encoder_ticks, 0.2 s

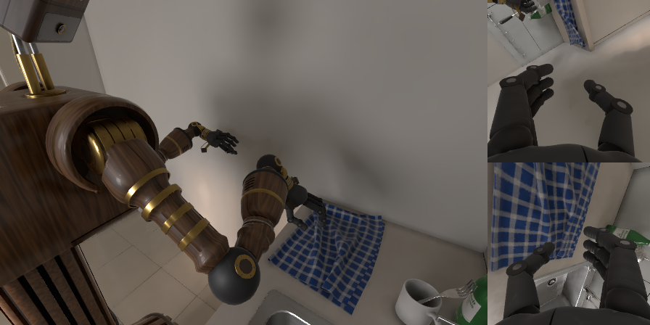R joints -3 56 119 18 -102 84, 459 -558 1055, 22 -59 -78, 28 -73 63, 46, tips 0 -32 145, 23 32 147, 0 31 147, -23 32 147. L joints 36 -11 71 -118 85 79, 665 -76 1121, 13 -95 -27, 48 30 -82, 49, tips 0 34 145, 23 -33 147, 0 -32 147, -23 -33 147. Torso joints 868. Camera -137 -731 1569, 72 53 -45, 59 -81 -2
2009,2688,3398,2257,889,3009,46,0,-32,145,23,32,147,0,31,147,-23,32,147,2456,1928,2860,710,3011,2945,49,0,34,145,23,-33,147,0,-32,147,-23,-33,147,868

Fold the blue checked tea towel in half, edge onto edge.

2012,2705,3377,2301,898,2919,92,0,-58,145,23,57,147,0,56,147,-23,57,147,2456,1928,2860,710,3011,2945,49,0,34,145,23,-33,147,0,-33,147,-23,-33,147,868
